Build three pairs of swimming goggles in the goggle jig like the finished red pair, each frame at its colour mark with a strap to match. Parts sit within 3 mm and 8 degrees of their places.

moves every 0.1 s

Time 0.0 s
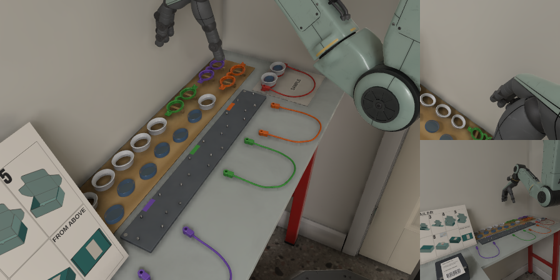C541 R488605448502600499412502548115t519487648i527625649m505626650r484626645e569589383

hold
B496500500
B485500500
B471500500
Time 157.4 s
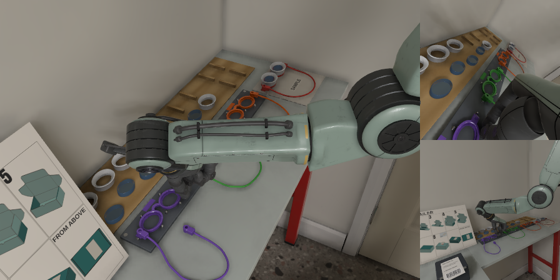C541 R487660399499600499548501588000t519548648i522563650m508553584r486549575e561587366

R505491494t501503499i501498499m500500502r500500502
R505491485500501500500t501496500i500505500m500500505r500499504
R503494476500502499500t501499500i500502500m500500505r500499504
R500497471500503499500t500496500i499504500
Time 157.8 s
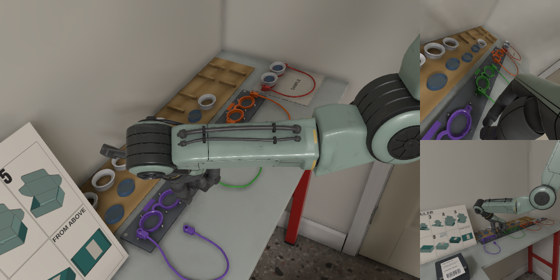C541 R489656391500600499550501587000t520547648i522566650m508552589r487548579e562588364

R498499470499504500500t500498500i499502500
R498502473t500495500i499505500
R499505478t500493500i499507500
R500505485t500492500i499508500
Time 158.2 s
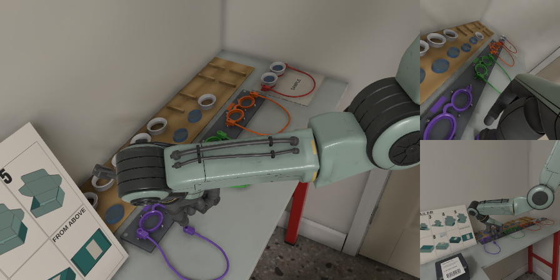C541 R488658380499600499552501585002t519541648i521571650m508552590r487548579e560587360

R499504490
R499503495
hold
hold
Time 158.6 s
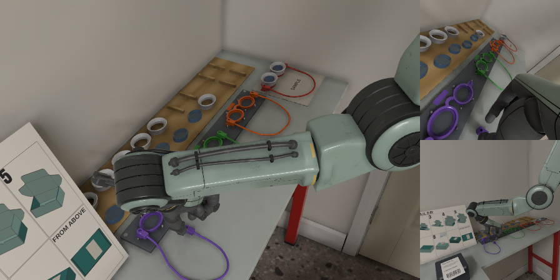C541 R488659378500600498552502585008t519537648i521575650m508552590r487548579e560586359

hold
hold
R501502499
R500503499
R500504500
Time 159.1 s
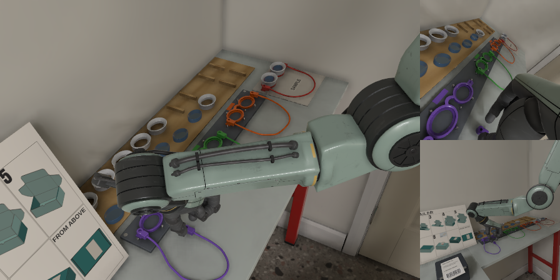C541 R488659378500600498552502585008t519536648i521575650m508552590r487548579e560586359

R500504500
R501505500
R500505500
R500505500
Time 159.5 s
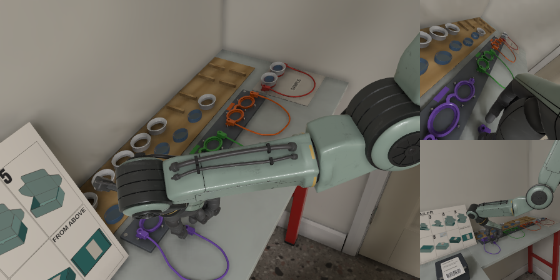C541 R488662378499600498552502585008t519536648i521575650m508552590r487548579e559586359

R500504500
R500503500
R500500500
hold
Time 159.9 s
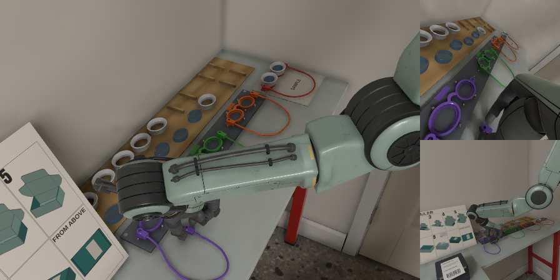C541 R488662378499600498552502585008t519536648i521575650m508552590r487548579e559586359

hold
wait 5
Ri500499500
R500501500t500503500i500496500
Rt500504500i500495500
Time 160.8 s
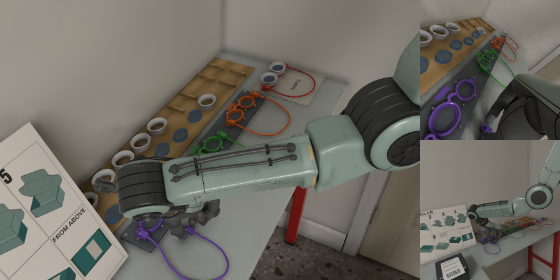C541 R488662378499600498552502585007t519538648i521574650m508552590r487548579e559586359

Ri501495500
Rt500504500i501494500
Rt500503500i501494500
Rt500503501i501494500
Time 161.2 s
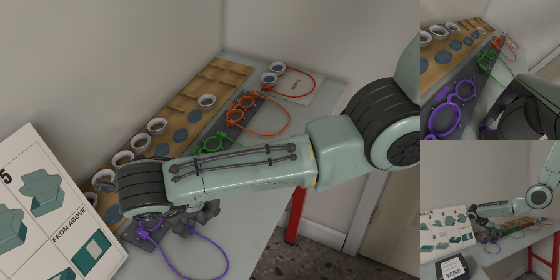C541 R488662378500600498552502585001t519541649i521570651m508552590r487548579e559586359

Rt500501500i500496499
R499501500t501505498i501493497m500500498r500500498
R500501500500500499500t501507497i502491496m500499496r500500496
Rt501506498i501493498
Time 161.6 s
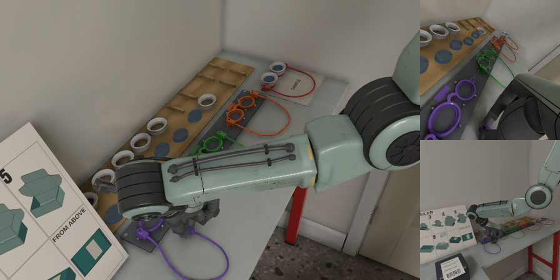C541 R488662378500600498552501585000t519541648i522567650m508552588r487548577e558586359

Rt501505499i501496499m500500496r500500496
Rm500500496r500500497
R500500500i501495498m500500496r500500497
Rm500500496r500501497
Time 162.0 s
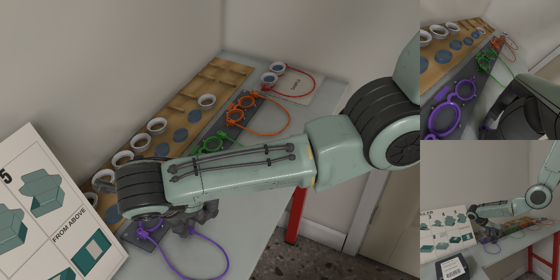C541 R488662378500600498552501585000t520541649i522568650m508552582r487548573e558586359

Rm500500497
R500495500t500506498m500501497r500501498
R500488501
R498484508m500501498r499502499
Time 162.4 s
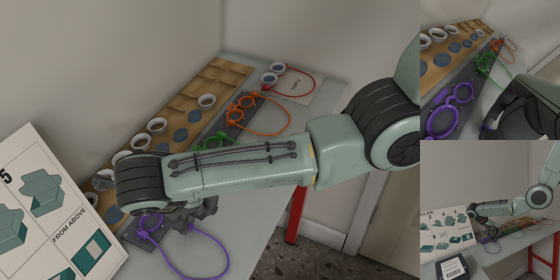C541 R488659378500600498552501585000t519541648i522568650m508553579r487549570e559586359

R496484518500501500500
R495489525500502500500
R494496530500503500500
R494499531500503500500
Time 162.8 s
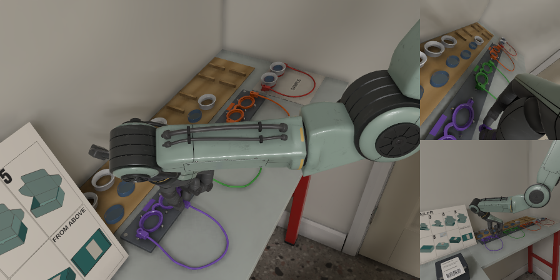C541 R486655390500600498555502583000t519541648i522568650m508553578r486551570e557585363

R495500530501502500500
R496500527501502500500t502506498r500500499
R497501523t502507498i501494498m500500499
R498502516r500500498
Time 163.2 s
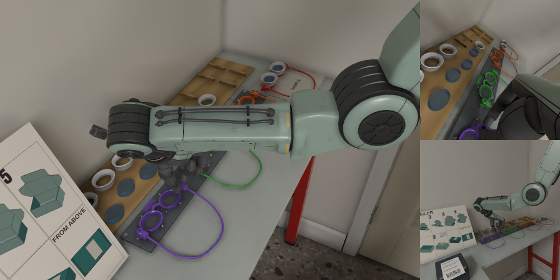C541 R485655400501600498557501582000t520542648i522568650m508553578r486551569e554584367

R498503510501501501500m500501498
R499502505i500494498
R499500502500500500500
hold
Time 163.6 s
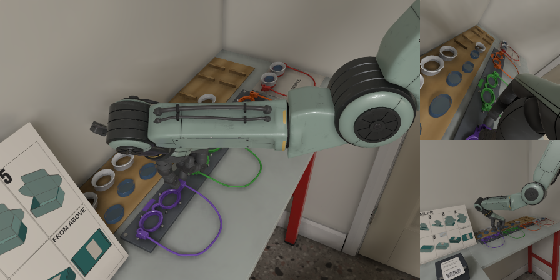C541 R484656403500600498558501582000t520541648i522567650m508554576r486551568e553583368

R500500500
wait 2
R501501499
R501502499
R500502500
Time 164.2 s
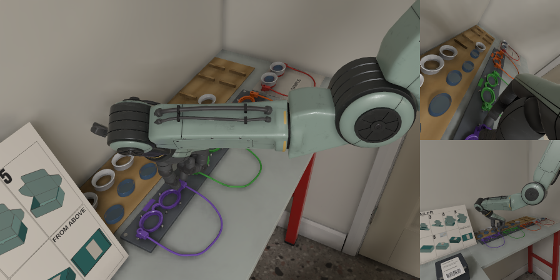C541 R484657403500600498558501582000t520541648i522567650m508554576r486551568e553584368

R500503500
R500503500
R500503500
R500503500
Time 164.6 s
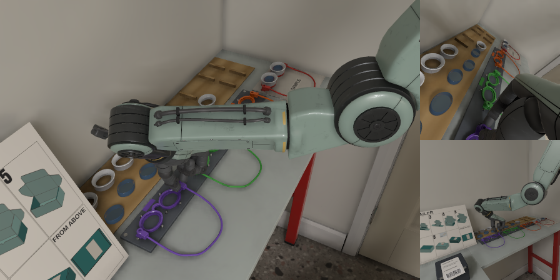C541 R484658403500600498558501582000t520541648i522567650m508554576r486551568e553583368

R500504500
R500504500
hold
R500501500
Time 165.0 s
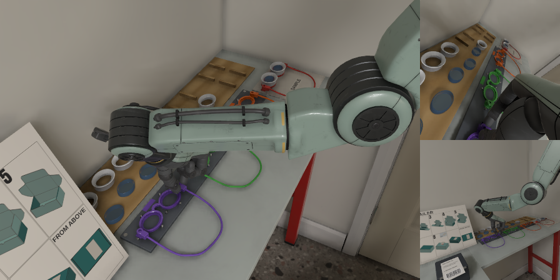C541 R484659403500600498558501582000t520542648i522567650m508554576r486551568e553583368

hold
hold
Rt501508498
R500501500t501510498i501492498
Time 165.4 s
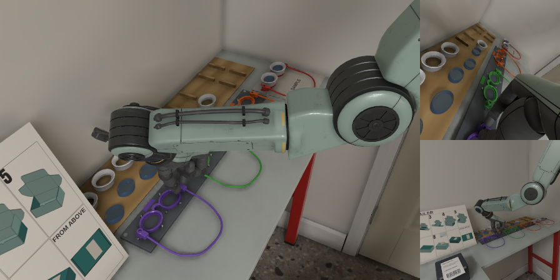C541 R484659403500600498558501582000t520542648i522567650m508554576r486551568e553583368

R500502500t501510497
hold
R500503500i501490497
hold
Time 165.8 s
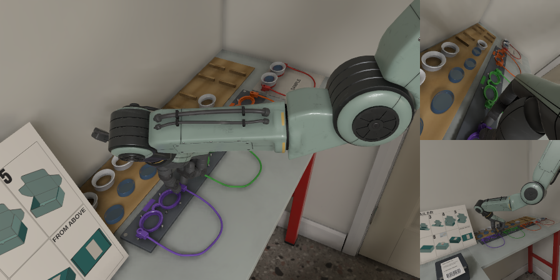C541 R484660403500600498558501582000t520543648i522569651m508554576r486551568e552583368

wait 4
R500501500
R500500500
R500499500
hold
hold
R500499500
R500498500
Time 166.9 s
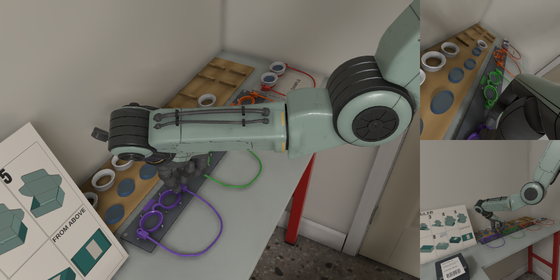C541 R484659403500600498558501582000t520543648i522568651m508554576r486551568e553583368

hold
hold
hold
Rt501507498i502491497
R500501500t501505499i501493498
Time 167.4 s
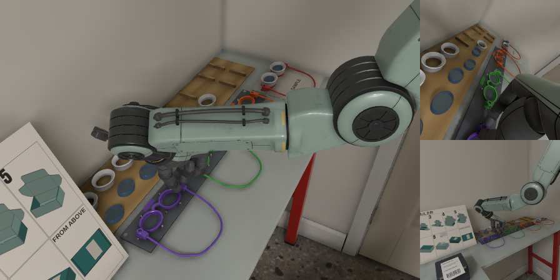C541 R484659403500600498558501582000t520543648i522568651m508554576r486551568e553583368

Rt500502499i500498499
Rt500500499i500501500
Rt500499500i500501500
Ri500501500
Rt500499500
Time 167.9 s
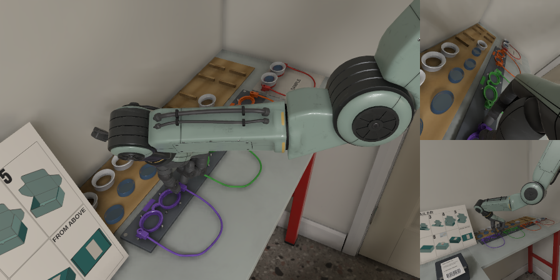C541 R484659403500600498558501582002t519541648i522570651m508554576r486551568e553583368

Rt500497500i499503500
Rt500495500i499507499m500499503r500499503
Rt500495501m500499504r500499506
Rt500497501i499504500m500499509r500499506
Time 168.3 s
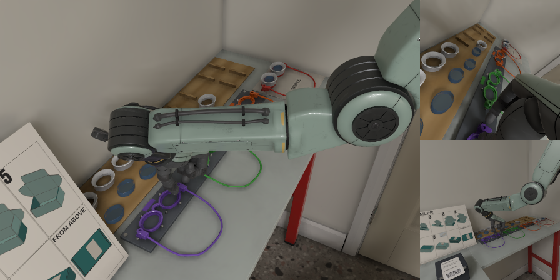C541 R484659403500600498558501582010t519536648i521576650m508553579r486550572e553583368

Rt500500501i500501500m500499505r500499507
Rt500501500i500499500m500500503r501499506
Rm500500503r501499505
hold
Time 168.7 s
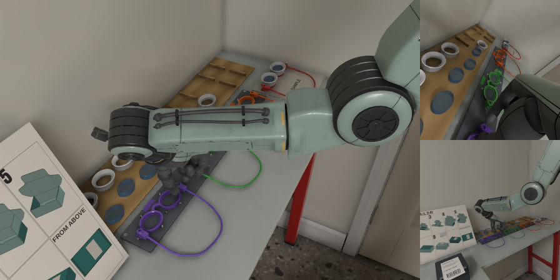C541 R484659403500600498558501582009t519537649i521576650m508553584r487549579e553583368

hold
R500493500m500500503
R500487500500498500500t500499500i500501500
R498486501500493500500
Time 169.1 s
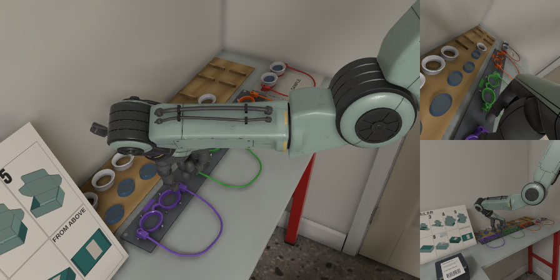C541 R484656403500600498555501583009t519536649i521576650m508552588r487549579e554584368

R495488502500488500500t500498500i500502500m500500502
R493490504500485500500t500498500
R494494505500483500500t500498500i499502500
R493497505501482500500t500498500
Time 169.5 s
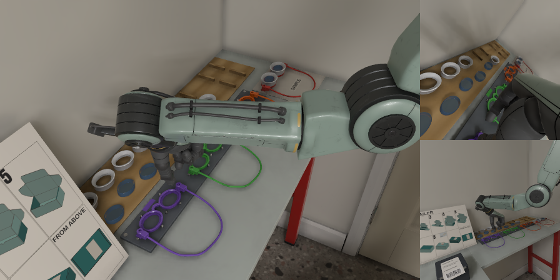C541 R481652405501600498534501594012t519534649i520578650m508552590r487549579e558586368

R493499505501483501500i499502500
R493500506500483501500i500501500
R493501506500483500500t501498500i500502500
R493501506500483501500
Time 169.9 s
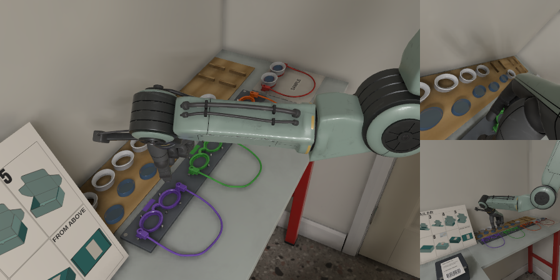C541 R477652407501600499508501600015t519532649i520580650m508552590r487549579e563588368

R493500506500483501500t500498500
R494500505500483501500i500501500
R494501505500483501500t500498500i500502500
R494501505500483500500
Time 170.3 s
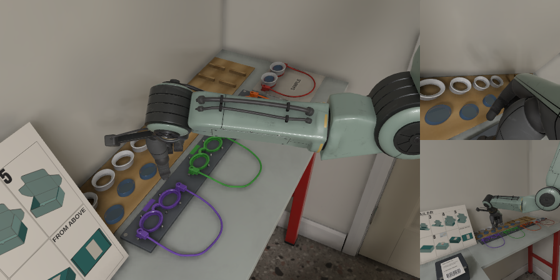C541 R475652409501600499484502599017t519531649i520581650m508552590r487549579e569590368

R493501505500483501500i499502500
R493501505501483501500t500499500
R495501504500483501500t500498500i499502500
R494500505500483501500
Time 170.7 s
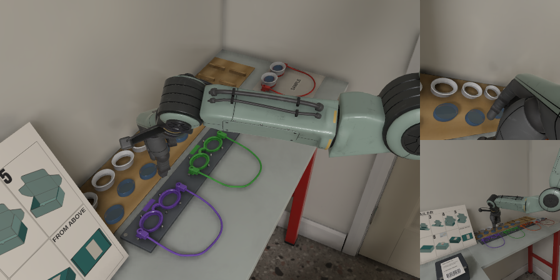C541 R471653412501600499456501590020t519529649i520583650m508552590r487549579e573591369

R493500506500483501500
R493501505500483500500t500499500i500501500
R493502505500483500500t500499500i500501500
R494503505500483501500
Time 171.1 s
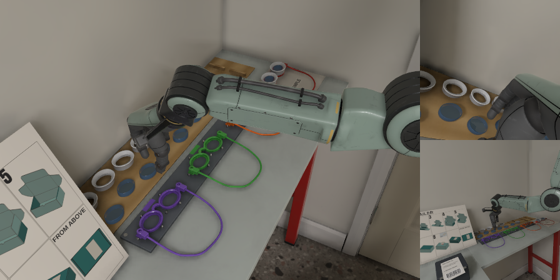C541 R468653414502600500436501577021t519528649i520584650m508552590r487549580e574591371

R494504505500484501500
R495506504500486501500
R496506503500488501500
R497504502500492500500
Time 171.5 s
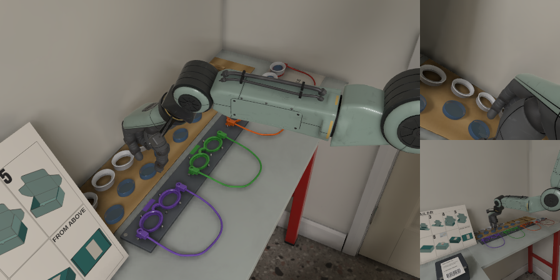C541 R466656416501600500419501559022t519528648i520585650m508552590r487549580e574591373

R497502501500495500500
R498501501
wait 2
R500500500
hold
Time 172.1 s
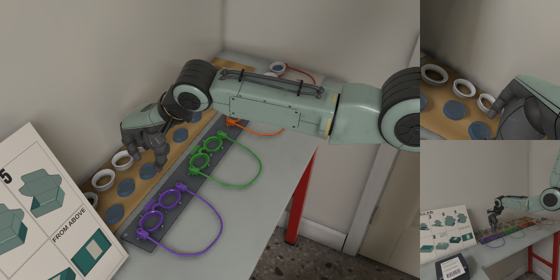C541 R465656416501600500418501557022t519528648i520585650m508552590r487549580e574591373

R500501500
R500502500499499500500
R499504501499498500500
R499505501
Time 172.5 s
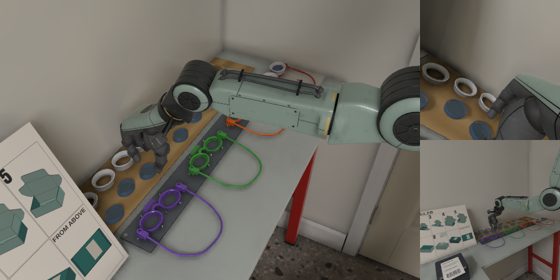C541 R465657416501600499417501555022t519528648i520585650m508552590r487549580e573591374

R499505500500499500500
R499505500
R500505500
R501505500
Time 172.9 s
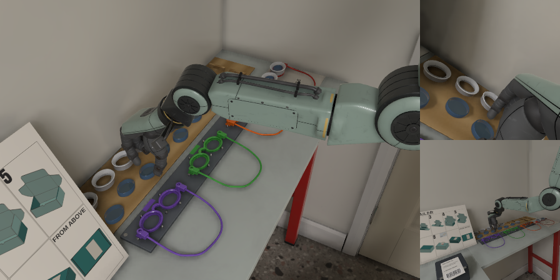C541 R464660416501600499416501555022t519528648i520585650m508552590r487549580e573590374

R501505500
R500503500
R500502500
hold
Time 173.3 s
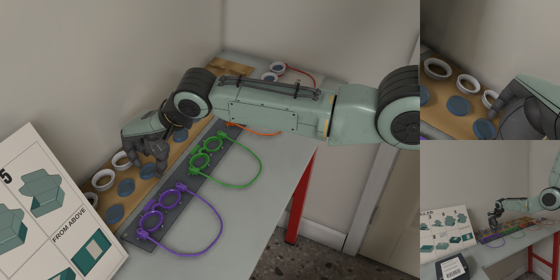C541 R465661416501600499416501555022t519528648i520585650m508552590r487549580e573590374

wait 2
Rt500503500i500496500
Rt500505500i500495500
Ri500495500
Rt500504500i501494500
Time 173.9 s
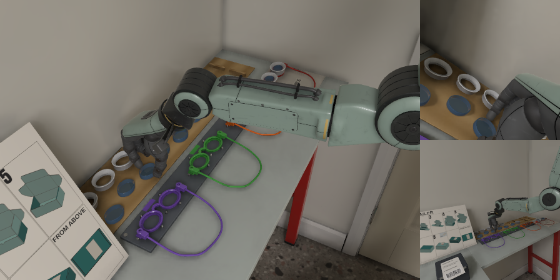C541 R465661416501600499416501555016t519531649i520581650m508552590r487549580e573590374

Rt500499500i500498500
Rt501503499i501495499m500500498r500500499
Rt501506498i501494498m500499496r500500496
hold
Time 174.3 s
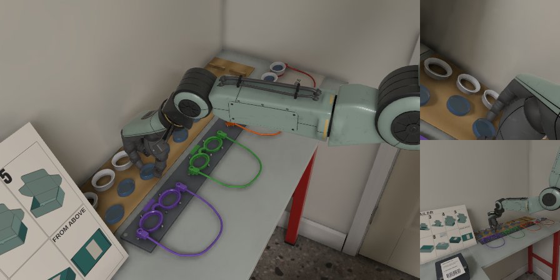C541 R465661416501600499416501555016t520531648i520579650m508552589r487549579e573590374

Rt500508499i500494499m500500496r500500496
Rt500507499m500500496r500500497
Rm500500496r500500497
Rm500500496r500500497
